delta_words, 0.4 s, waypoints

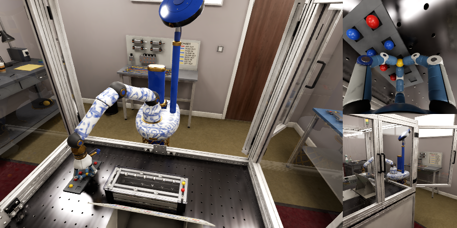R -429 816 640, 0 100 0, 37 0 -93, 13, tips 0 -15 132, 13 8 132, -12 7 132. Base. Camera 1682, 3 52 85, 100 -5 0

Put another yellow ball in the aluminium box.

R right 9 up 60 near 2 ccw 2 close 13t500504497i496496497m504498498 B500500500
